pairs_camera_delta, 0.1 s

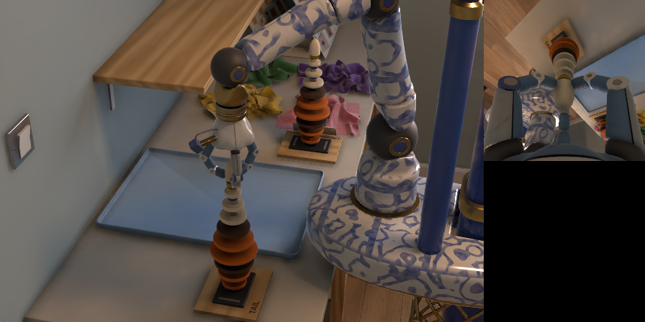R -20 37 1576, 1 84 53, -20 -52 83, 24, tips 0 -20 131, 17 10 131, -17 10 131. Base. Camera 1184, -1 -84 -54

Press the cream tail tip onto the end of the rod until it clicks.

position x=-1 y=+2 z=+1 grip=-15 thumb thumb_x=+0 thumb_y=+12 thumb_z=-7 index index_x=-17 index_y=-10 index_z=-13 middle middle_x=+18 middle_y=-10 middle_z=-13 | base forward=+0 left=+0 turn_left=+0.0
